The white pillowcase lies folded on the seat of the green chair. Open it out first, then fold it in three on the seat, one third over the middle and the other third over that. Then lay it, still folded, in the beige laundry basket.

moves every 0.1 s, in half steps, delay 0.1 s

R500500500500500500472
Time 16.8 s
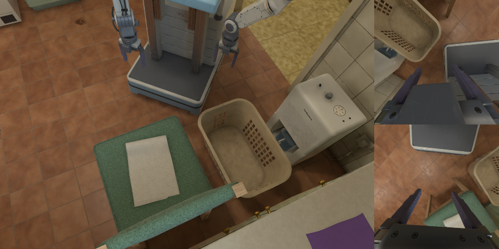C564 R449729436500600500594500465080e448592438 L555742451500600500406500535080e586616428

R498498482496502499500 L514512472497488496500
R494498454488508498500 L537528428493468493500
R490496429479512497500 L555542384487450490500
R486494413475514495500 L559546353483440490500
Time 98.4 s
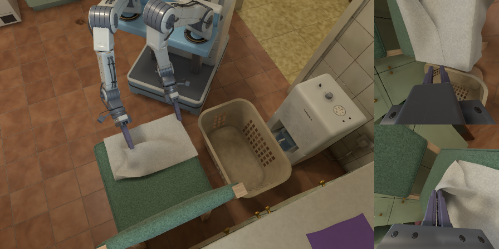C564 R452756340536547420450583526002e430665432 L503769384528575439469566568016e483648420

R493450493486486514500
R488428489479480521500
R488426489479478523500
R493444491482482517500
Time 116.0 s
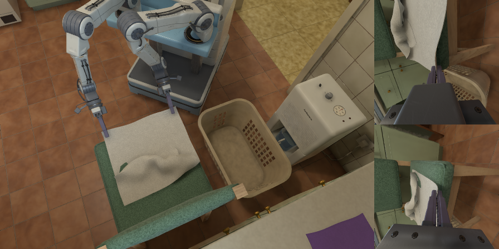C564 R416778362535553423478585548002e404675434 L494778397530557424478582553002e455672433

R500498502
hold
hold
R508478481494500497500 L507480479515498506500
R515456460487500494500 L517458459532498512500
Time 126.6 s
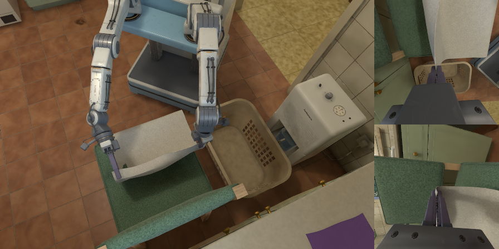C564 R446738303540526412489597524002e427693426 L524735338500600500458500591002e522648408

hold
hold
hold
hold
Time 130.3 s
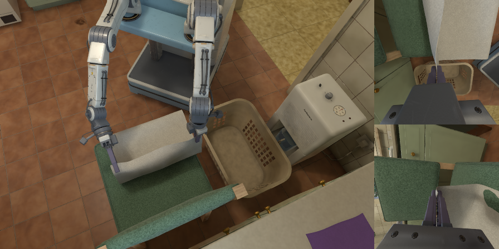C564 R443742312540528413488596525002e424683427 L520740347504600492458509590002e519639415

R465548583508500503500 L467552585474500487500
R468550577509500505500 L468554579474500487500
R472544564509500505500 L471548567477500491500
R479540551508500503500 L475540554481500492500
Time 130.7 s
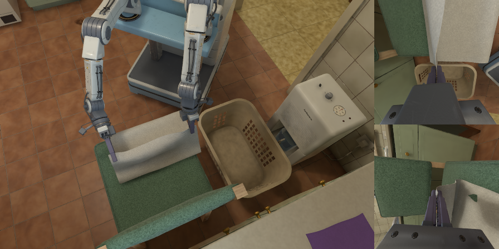C564 R437749324539532414487595529002e421676429 L516747360511597478459524588002e515632423

R483532541506500503500 L478534543483500494500
R485530536506500501500 L481532539485500494500
R486530532506500503500 L484534534485500494500
R488530530 L486534532485500494500
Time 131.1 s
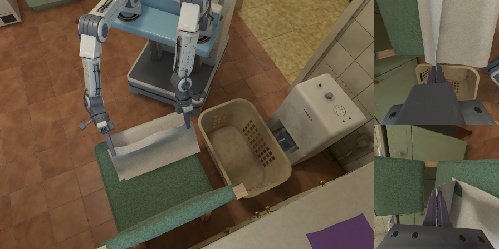C564 R434755332539536415485593533002e419674430 L512753368515594469461535585002e510631425

R490530528506500503500 L486534528485500494500
R490532528 L485534526483500494500
R488538530506500503500 L486540528481500492500
R484550534508500503500 L484556532472500490500
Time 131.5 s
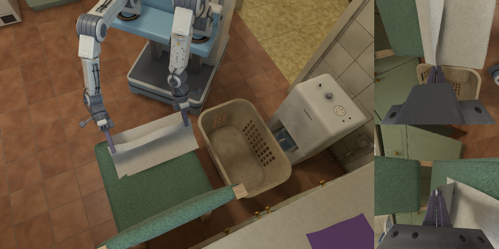C564 R432760336538539416484592535002e417674430 L510759373519591462462542582002e506633423

R484562534511500505500 L482572533466500486500
R486572532513500506500 L480586529459502483500
R489566526511500505514 L481580523462502487514
R492546517 L486552516473502492500
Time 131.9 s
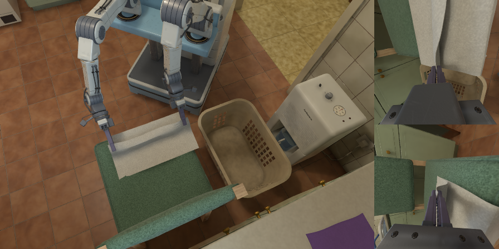C564 R430768341537544418482590540002e415677430 L508769377525582449466557575002e495643417

R494520513 L491524511
R494504513 L493502511
R489496522 L491492519
R483490537 L486484532
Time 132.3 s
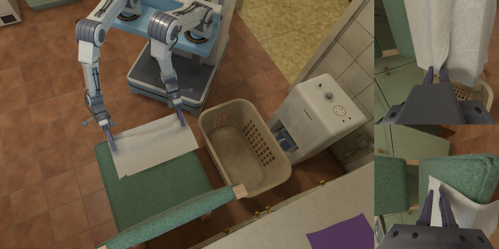C564 R429774344537547419481588542016e414680430 L506775380528575439469567568016e486654413

R476482550 L482474543
R475474556 L480464545
R478470547 L483464541
R486478532 L489472526
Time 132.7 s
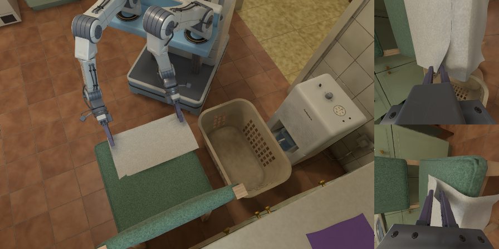C564 R426771350536547419481589542016e412675432 L504772385528574439469567568016e482651418

hold
hold
hold
hold
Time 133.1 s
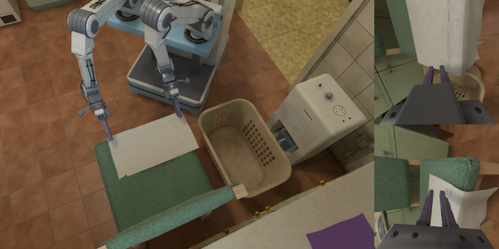C564 R424769354537547419481588542016e410671433 L503768388528575439469567568016e481648421

hold
hold
hold
hold
hold
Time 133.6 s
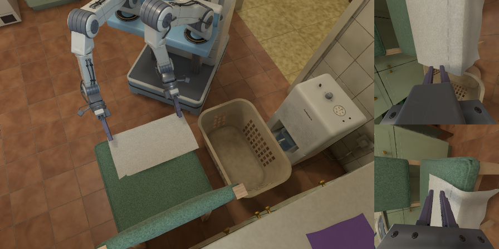C564 R424769354537547419481588542016e410671433 L503768388528575439469567568016e481648421

hold
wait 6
R516498500506504503500 L493504477519500509500
R530496500511510505500 L488506455539500517500
R540496499513512506500 L486506443547500522500
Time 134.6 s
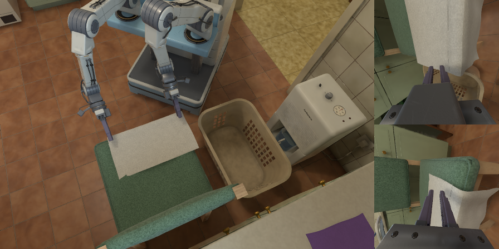C564 R425769354536548420481588544016e410671433 L502769387527577442468563570016e482647421

R536496499513512504500 L487504449543500520500
R530498500510510503500 L488502457537500517500
R526496500508508503500 L489502461532500516500
R524496501508508503500 L489500465530500514500
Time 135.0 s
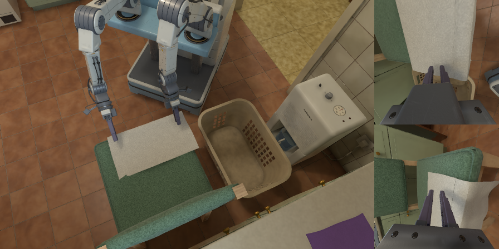C564 R430768354530554421482584550016e417667433 L501770380519591462462542582016e495641419

R520496499506506503500 L489500467526502513500
R518498500506506503500 L490500469522502511500
R516498500506506501500 L492502471517502510500
R518500500506504501500 L491502475517502510500
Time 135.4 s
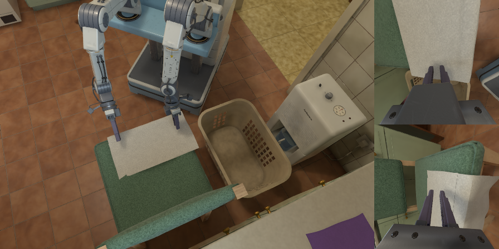C564 R433768354526557422482582554016e421664433 L500770375513596475460528587016e500641417

R516498500504504501500 L493502477517500510500
R516498500504504501500 L491502479520500511500
R518502500506506503500 L491510475524500513500
R524510499508508503500 L488520467530502516500
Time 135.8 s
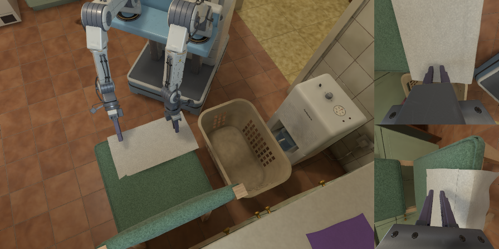C564 R436768354524559423483581557016e424663433 L499770371508598484458518589016e503643415

R522528499508508503500 L486534470530502516500
R518544500 L487550478522502513500
R510550501 L490552487513502508500
R504544501 L495544495
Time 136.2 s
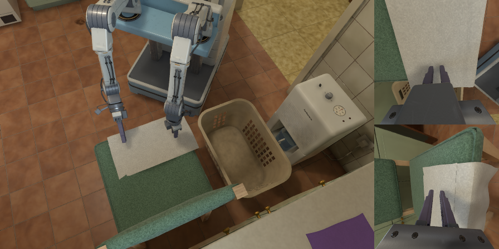C564 R439772354520563425484578560016e428664432 L497776366501600499458502591016e506650408

R503528496 L501528494
R505516489 L505514489
R509506479 L509506479
R514502470 L514506470
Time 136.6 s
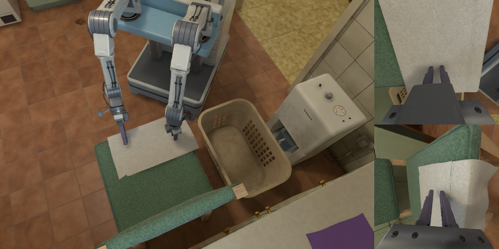C564 R440776353520563425484578560016e429669430 L497780365500600500459500591016e506655405

R519502459 L520506457
R523502448 L525506448
R528502442 L528506442
R530502437 L530506437
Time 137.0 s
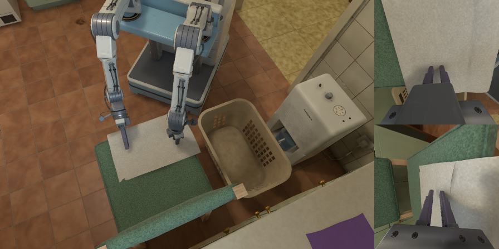C564 R443776347520563425484578561016e431671429 L500780359500600500459499591016e508658403

R530502437 L532506435
R530502435 L533506433
R530502435 L533506433
R529502433 L533506433
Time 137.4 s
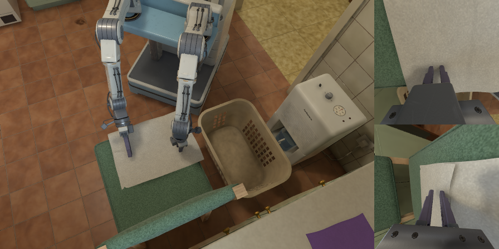C564 R447776337520563425484578561016e434676428 L504780349499600500459499591016e511663401

R530502435 L532506435
R532502435 L532506435
R532502435 L532506435
R530502435 L532506435
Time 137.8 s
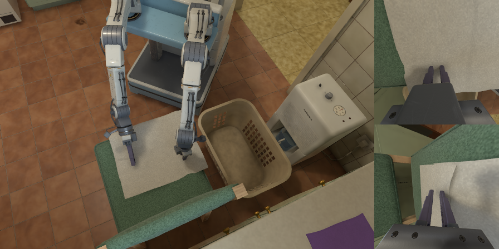C564 R452776327520563425484578561016e437683427 L509780339499600500459499591016e514670397

R523502446 L527506446
hold
R506502481 L510506483
hold
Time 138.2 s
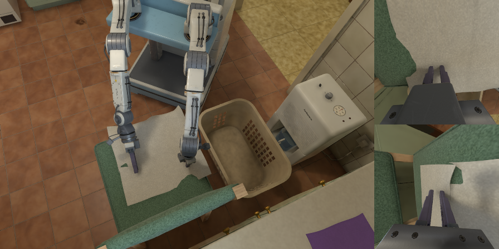C564 R455776320520563425484578561016e439691426 L512780332499600500459499591016e516679395

hold
hold
R500502500
hold
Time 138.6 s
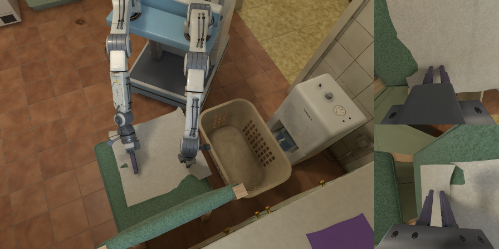C564 R455776319520563425484578561016e439692426 L512780331499600500459500591016e516680395

hold
hold
hold
hold
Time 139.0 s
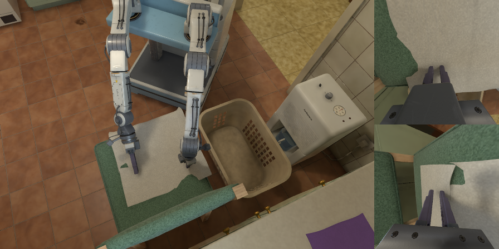C564 R455776319520563425484578561016e439692426 L512780331499600500459500591016e516680395

hold
hold
hold
hold
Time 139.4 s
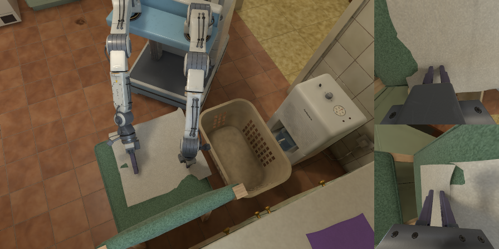C564 R456776319520563425484578561016e439692426 L512780331499600500459500591016e516680395

hold
hold
hold
hold
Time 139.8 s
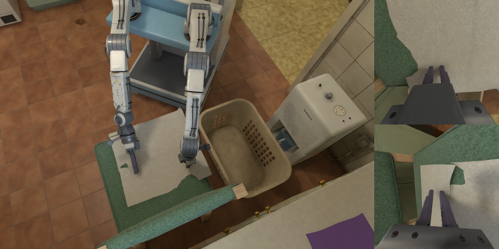C564 R456776319520563425484578561016e439692426 L512780331499600500459500591016e516680395

hold
hold
hold
hold
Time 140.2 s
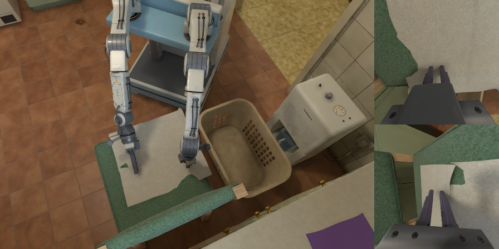C564 R456776319520563425484578561016e439692426 L512780331499600500459500591016e516680395

hold
hold
hold
hold
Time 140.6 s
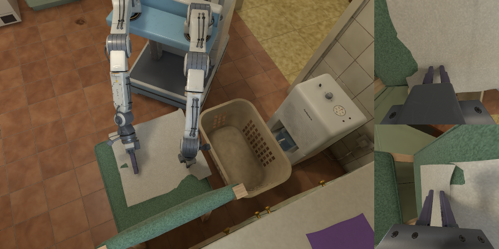C564 R456776319520563425484578561016e439692426 L512780331499600500459500591016e516680395

hold
hold
R505502491494498499500 L503506494
R508502481485498496500 L506506487
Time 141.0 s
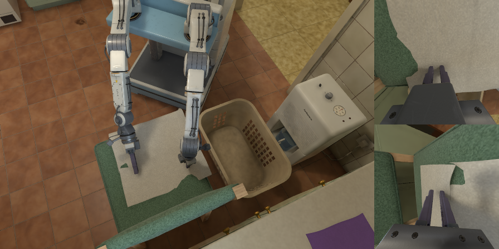C564 R456776319520563425484578560016e439692426 L512780331499600500459500591016e516680395

R510500470479496495500 L508506481
R510500466475496493500 L509506479
R510500466475496493500 L509506479
R510498468475496493500 L509504479
